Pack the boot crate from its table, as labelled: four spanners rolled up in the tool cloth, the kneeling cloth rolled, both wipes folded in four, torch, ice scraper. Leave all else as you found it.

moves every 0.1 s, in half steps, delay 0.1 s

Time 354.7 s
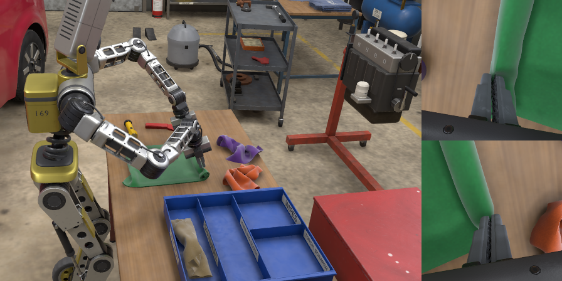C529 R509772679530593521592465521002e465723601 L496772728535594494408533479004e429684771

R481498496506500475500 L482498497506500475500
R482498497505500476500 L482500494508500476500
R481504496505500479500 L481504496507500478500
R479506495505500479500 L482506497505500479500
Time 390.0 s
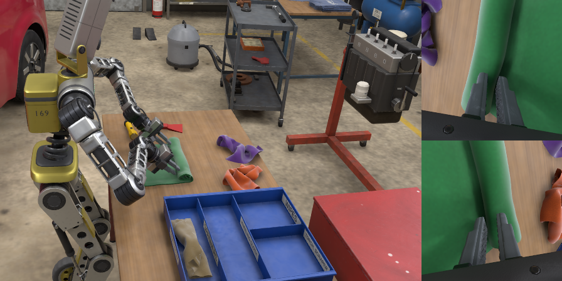C529 R484775673567568530567427515015e448739584 L472775723574567502434573485013e402712783

R497498498
hold
L500500500500500500505
hold
hold
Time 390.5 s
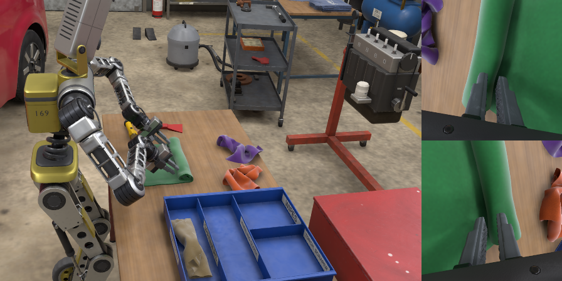C529 R483774672567568530567427515015e447739584 L471774724574567502434573485017e401712783

R506490502497500510504 L504490501499500512500
R510480503493500522507 L509478502495500524504
R509474504493500527500 L513474499493500530500
R508474503494500528503 L508476499493500530503
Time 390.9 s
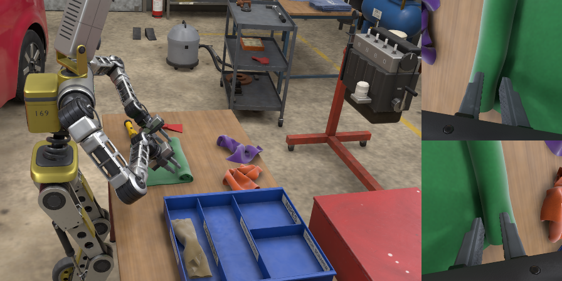C529 R484772672562573529572433517022e450737585 L472772724568573501428568484022e403709784

R508472503494500528500 L507474498494500528500
R508472503493500527500 L507474498493500530500
R509478504491500528500 L508482499493500530500
R511486505493500530504 L512490501493500530504
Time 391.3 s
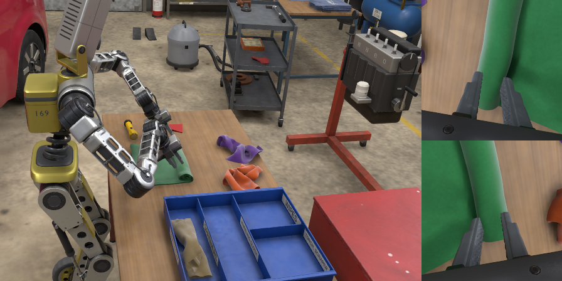C529 R486767673545586525584450519025e456733589 L474766723551586498415550481025e408702783

R514496505493500530500 L513498502492500531500
R514502505492500531500 L515502503492500531500
R516504505492500531500 L515502503492500531500e535486483
R516502505492500531504 L515502503492500531504e537488480
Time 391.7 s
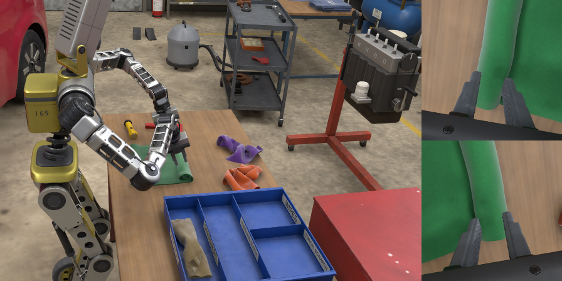C529 R488765674525595520593471521029e460730594 L477765724531595493407529479029e414698781

R516502502492500531500 L516502505492498531500
R515504503492500531500 L515502506492498531500
R515502503492502531500 L515504506492500531500
R516502505493500530503 L516502505493500530503
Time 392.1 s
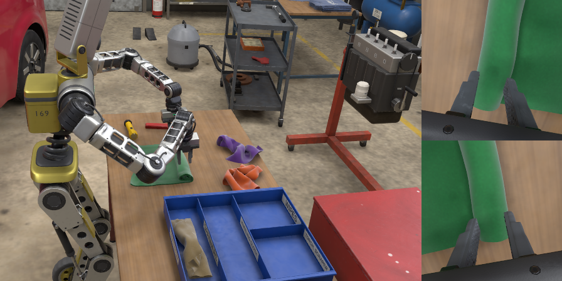C529 R492766675502599515597495522033e464727602 L480766725508599488403505477033e421697776

R516502505493500530500 L516502505493500530500
R515500503493500530500 L515500503493500530500
R510498503496500519500 L509500502496500519500
hold
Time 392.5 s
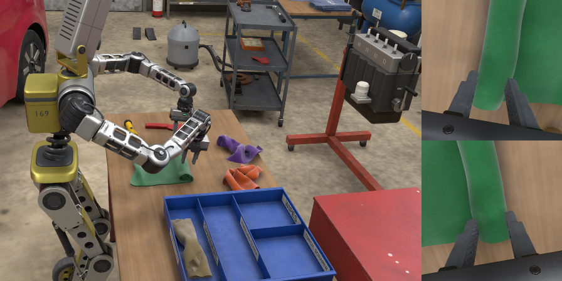C529 R495766676479597510596519522036e466723611 L484766726485597483404482478036e429698769

hold
hold
R503510500498500503500 L503510502499500502500
R504518501497500508500 L506518502498500506500
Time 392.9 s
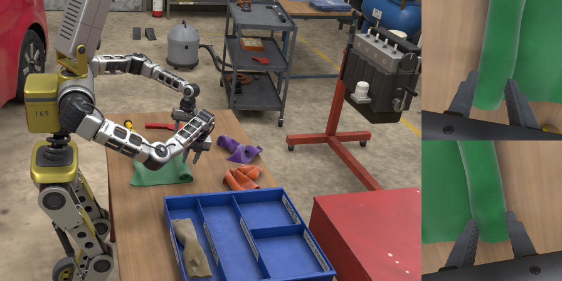C529 R496766676476597509595521522036e467722613 L484766726483597482405479478036e431699768

R508522503497502508500 L506522502497500510500
R509522504497502508500 L503522502497500510500
R509522502498500509500 L503524502497500510500
R506522502498500509500 L505522504497500508500
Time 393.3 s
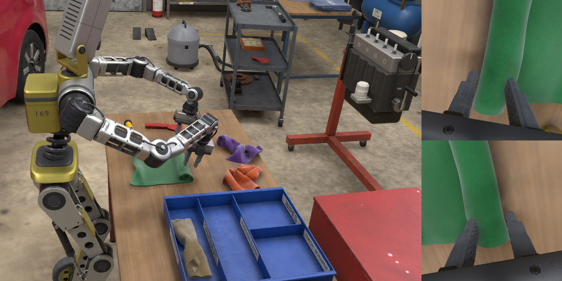C529 R497770676471595507594527520036e467721617 L485770726477595481406473479036e433701764

R504522501498500506500 L503522502499500504500
R500522500 L500522500500500503500
R498524499 L496524499
R496526499 L496524499
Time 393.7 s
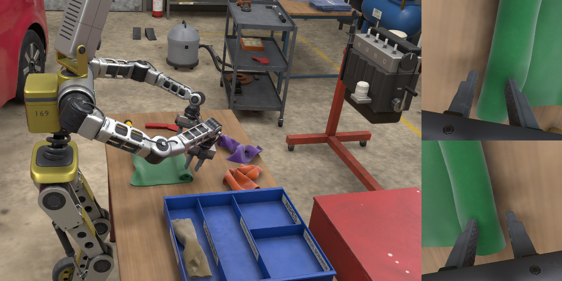C529 R498775676466594506593532520036e466721621 L486775726472594479408468479036e435704761

R494524498 L494524498
R495522496 L495522496e500504497
R497514498 L497514498
hold
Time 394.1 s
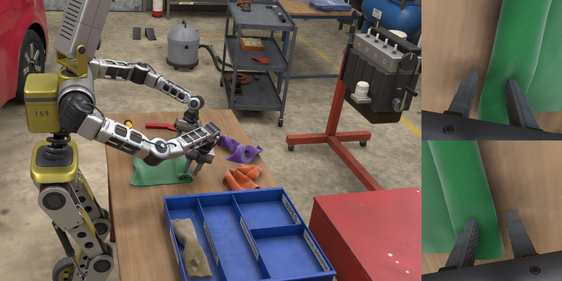C529 R497779676466594507593532521036e465723621 L485780726472594479408468479036e435706760

R498508499
hold
R498506499499500502493 L497506500500500500493
R495506496 L497508500
R492504497500500500492 L498508503500500500492
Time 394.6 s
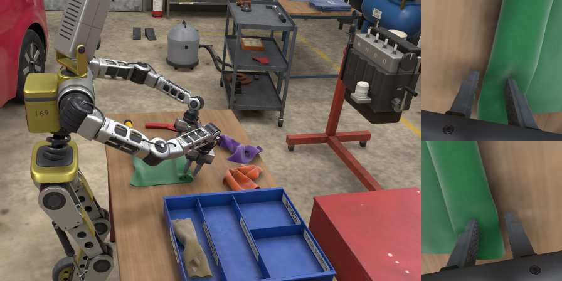C529 R497780676466594506592533521029e465722621 L484780726472594479408468479029e435706760

R491504496 L494508501
R492506497500500500490 L494508501500498500490
R490504497499500502490 L490506500500498500490
R490504497499500502495 L488506499500500500492
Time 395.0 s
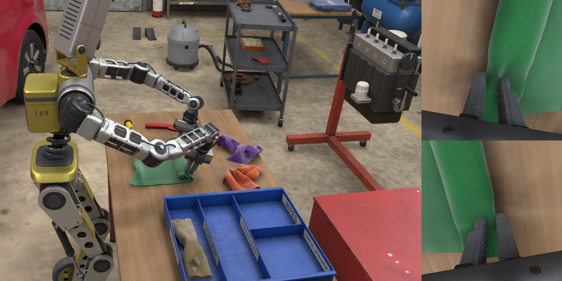C529 R495779676466594507592532521013e465723619 L484779726472594479408468479016e434706761

R491502496500500500500 L488506499
R494502495 L490504500
R495502496
R502500501 L503500500
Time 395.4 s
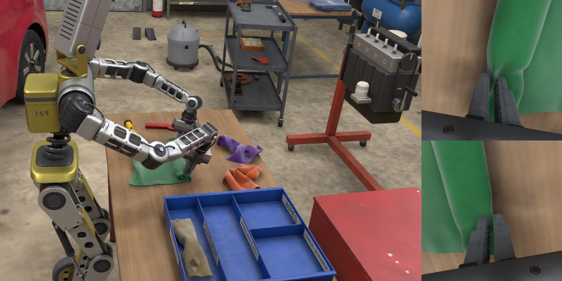C529 R494779675466594507592532521007e465725618 L482779725472594479408468479008e433706762

L503502500500500500496
hold
L499504502500500500505
hold
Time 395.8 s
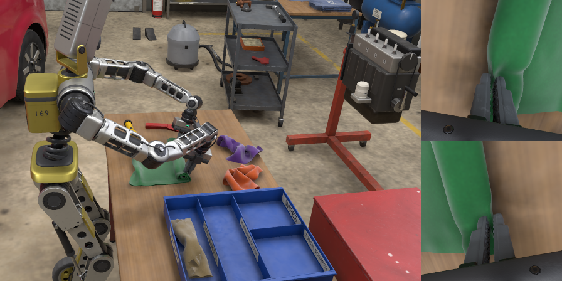C529 R494779675465594507592533521007e465724618 L482779725472594478408468479006e433706762

L500502500500500500497
hold
hold
L499502502503500500500
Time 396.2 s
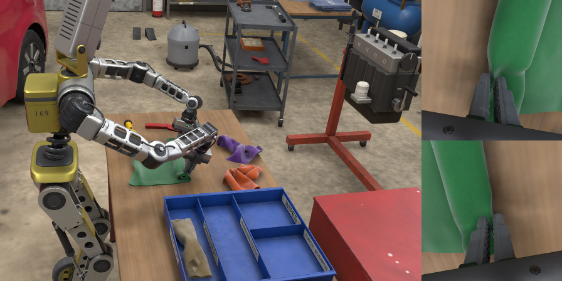C529 R494779675465594506592533521007e465724618 L482779725472594478408467479007e433706762

R501502498501500498500
hold
hold
hold
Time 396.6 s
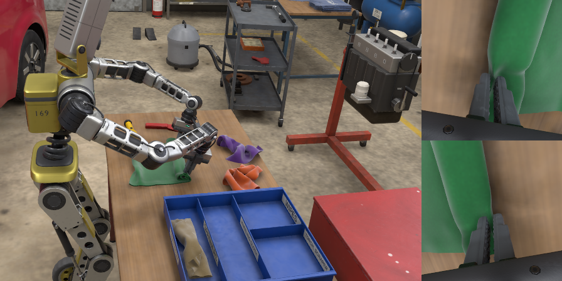C529 R494779675466594507592532521007e465724618 L482779725472594479408468479007e433706762

R513498502501500496500 L514498505502500494500
R528494506501500488500 L526494509503500490500
R536494509502500487500 L535494510504500488500
R534498508503500490495 L536498509503500490500
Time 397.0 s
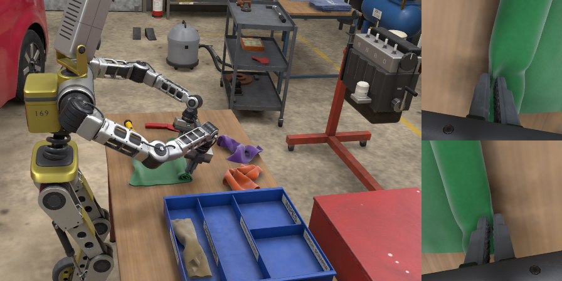C529 R497778676469595508594529521007e465723618 L485778726476595480407471479007e434705762

R533500509502500491500 L536500509503500490500
R534500508502500491500 L535500510503500492500
R534502508503498490500 L534500508503500492500
R534502508503500490500 L534500508503500490500
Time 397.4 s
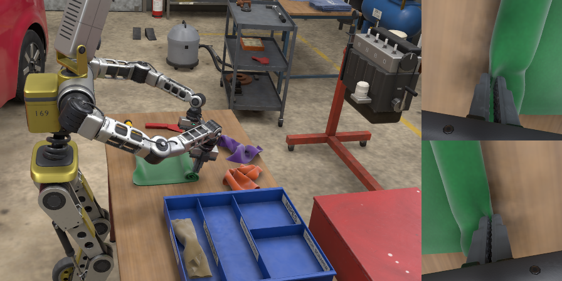C529 R504778678476597509595522521003e466720622 L492778728482597482405478478007e436705759

R534500508502500491500 L534500508503500490500
R531500508502500491500 L531500508502500491500
R522502504 L521502505502500494500
hold
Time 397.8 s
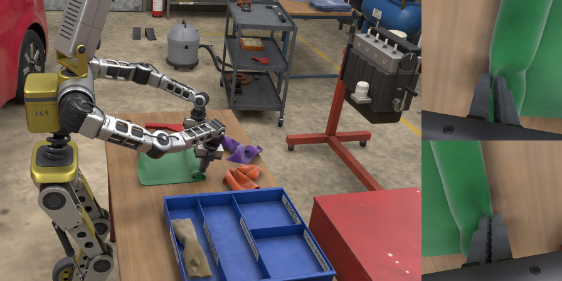C529 R511778679482598510596516522003e467717626 L499778729488598483404484478007e438705756

hold
L500500500
hold
hold
hold
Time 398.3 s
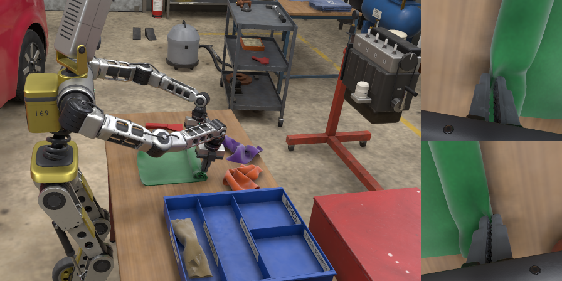C529 R512778679483598510596515522003e467717626 L500778729489598484404486478007e438705755

R500492500502500487500 L499494502504500488500
R497484500505500476500 L497484500507500478500e469482549
R494478501507500473500 L494478498506500472500e465476554
R494478501507500473500 L494478498505500474500
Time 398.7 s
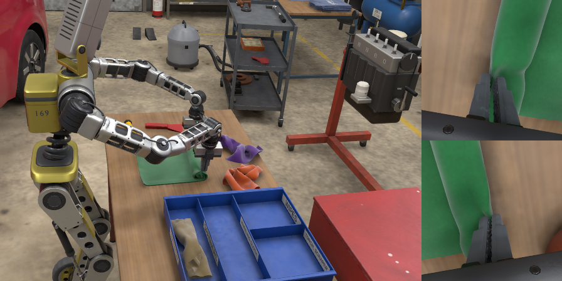C529 R511776679494599513597503522003e467720620 L500775729500599487403497478007e435703760

R490482500506500475500 L490484497506500475495
R484486495505500476500 L487486498505500476500
R484488495507500478500 L484490495504500478500
R484490495507500478500 L484490495505500479500
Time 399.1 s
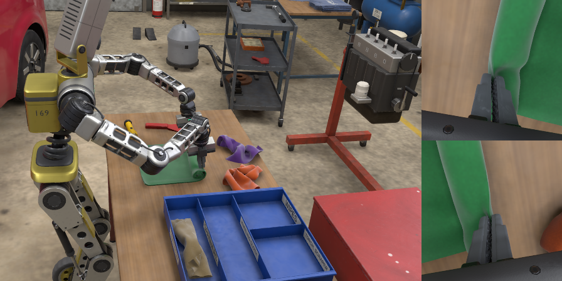C529 R509772679512598517596484522003e465724609 L497772729518598490404515478004e428700769

R482490494505500479500 L482490494507500478500
R481490496505500479500 L481490496505500479500
R481494496504500481500 L481494496504500481500
R482498494503500482500 L482498497504500481500
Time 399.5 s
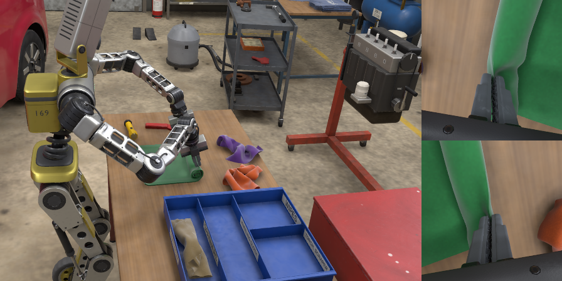C529 R505770678527594521593469521003e463727601 L493770728533594494407531479004e422699775

R482500494503500482500 L481500496504500481500
R481498496504500481500 L481498496503500482500
R479498495504500481500 L481498496505500484500
R479500495505500484500 L481498496505500484500
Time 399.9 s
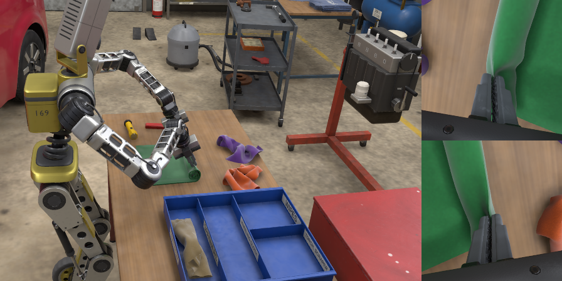C529 R501769677540589523588456520003e460730596 L489769727545589496412544480004e417700779

R480502497503500485500 L481500496505500484500
R481502499503500485500e492506484 L481504496503500485500e484506508
R480506497503500485500 L481506496503500485500
R482506494502500487500 L481506496503500485500
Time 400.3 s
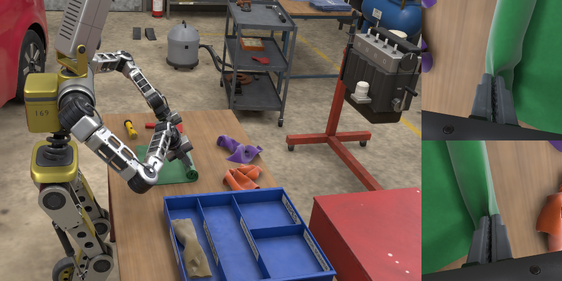C529 R496770676549583525582446518003e458732592 L485770726555583498418554481004e413702781

R481508496502500487500 L481508496504500488500
R481508496502500487500 L481508496504500488500
R479508495504500488500 L479508495504500488500
R479508495504500488500 L479506495502500487500
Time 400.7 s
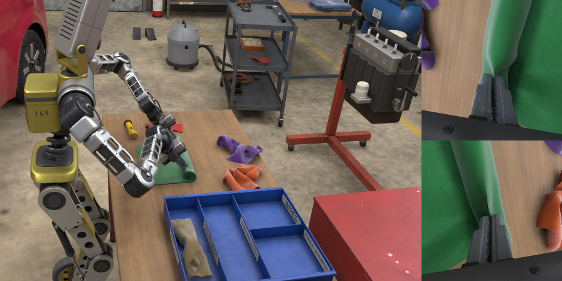C529 R492771675557578527577438517003e455735590 L481771725563578500423562482004e409704782

R482510494503500490500 L481508496504500488500
R482512494503500490500 L482510497503500490500
R482514497502500491500 L485512497502500491500
R482516497502500491500 L484514498503500492500
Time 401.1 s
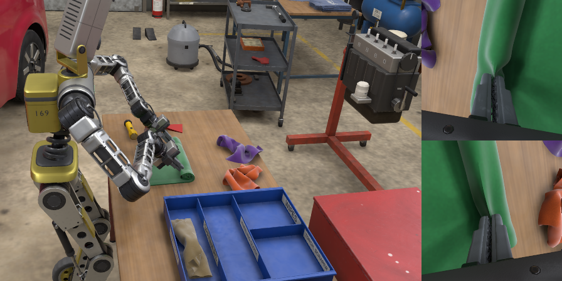C529 R488773674563573528572432516003e451737587 L477773724569573501429568484004e406708782

R482514497500500493500 L482516497503500492500
R481516496500500493500 L484516495502500494500
R484514495502500494500 L484514495500500493500
R485514494502500494500 L484514495500500493500
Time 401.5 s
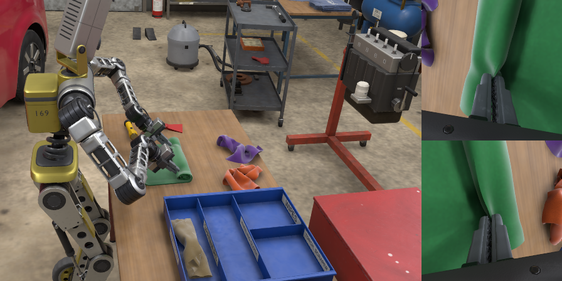C529 R484776674566569529568428515003e448740586 L473776723572569503432572485004e404711782

R491508496501500496500 L490510497
hold
hold
hold
R503500500500500500514 L500500500500500500514
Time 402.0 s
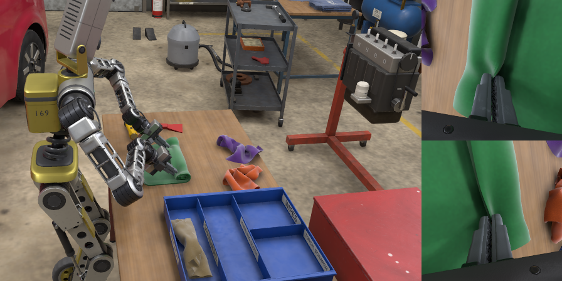C529 R482778673568567530566427515003e446741585 L472778723574567503434573485004e402713782

R506498499500500500512 L501498498500500500511
R508496499 L504498498
R506494499 L506496499
R500492497 L499492502
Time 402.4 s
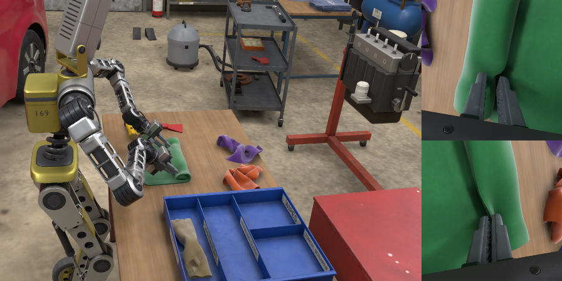C529 R483777673568567530566427515003e446740585 L472778723574567503434573485015e403713782

R492490497 L492490501
R488488496 L486486499
R486488495 L486486499
R491492496
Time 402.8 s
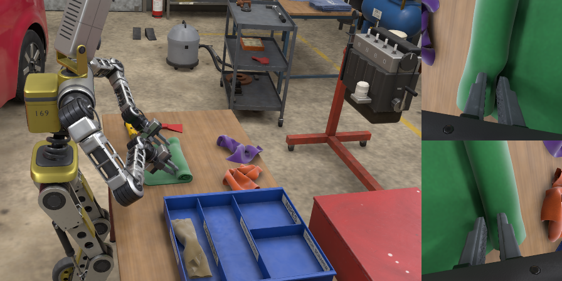C529 R482775672568567530566427515015e446740584 L470775723574567503434573485015e401712782

L497498500
hold
hold
R506488502498500513503 L504490501499500512503
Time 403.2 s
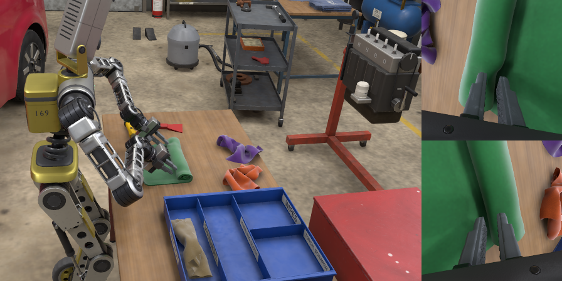C529 R481774672568567530566427515015e446740584 L469774723574567503434573485015e401712783

R509478504495500524506 L508478499496500522506
R511472505493498527500 L513470499493500527500e524458505
R506472505493498527503 L509470502493500527503e524454505
R508470503494500528500 L508470503494500525500e520460503
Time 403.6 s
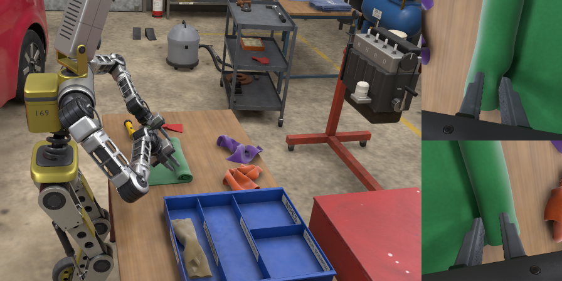C529 R483770673556578527577439518024e450737586 L471770723563578500423562482024e404707784

R509474502494500528500 L507474500493500527503
R510478503493500527500 L509478502494500528500
R509484504491500528504 L510482503493500530500
R512492504492500531500 L513492502492500531500
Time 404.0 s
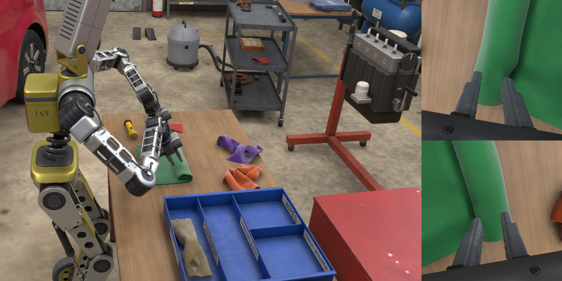C529 R484765673539589523588456520028e456733590 L473765723546589497413545481027e408699784

R516500505492500531500 L518500503492500531504
R518504503492500531500 L518504503494500532500
R515504503492500531504 L518502503492500534500
R516504505494500532500 L515504503491500533500
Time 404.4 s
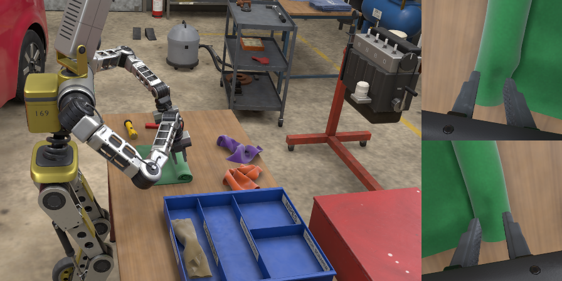C529 R488765674517597518595479522032e460730596 L476764724524597492405522479031e414696781

R519502504494500532500 L514504505491500533503
R516502505492500531500 L515504506492500531500
R516502505492500531504 L516502505492500531500
R516502502492500531500 L515502503494500532500
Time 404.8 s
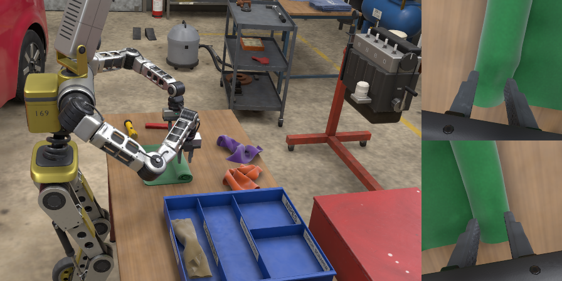C529 R491765675493599513597504523036e464727603 L480765725500599486402497478034e422696776

R516500502493500530500 L516502502493500530500
R509498502494500518500 L510500500496498519500
R502500501498500506500 L502500501500500507505
L499500502500500500500
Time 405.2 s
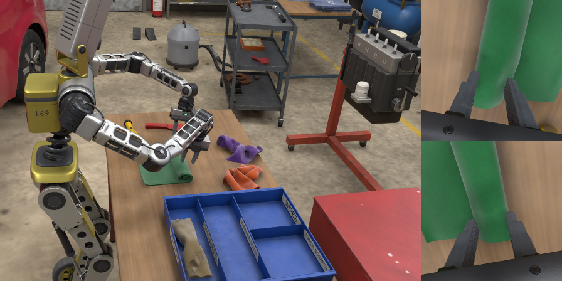C529 R494765675476597509595522522036e466723612 L482765725483597482405479478035e429698769

L500500500500500500497
hold
hold
hold
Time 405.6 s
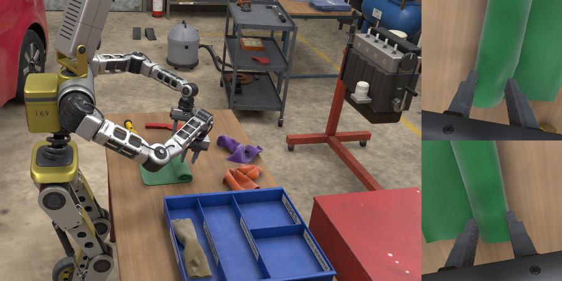C529 R494765675476597509595521522036e466723611 L482765725482597482405479478036e430698769

R504508501498500503500 L505510504499500502500
R509516502497500508500 L509520504498500506500
R512520504497500510500 L509524504497500510500
R511520505498502509500 L510522503497500510500
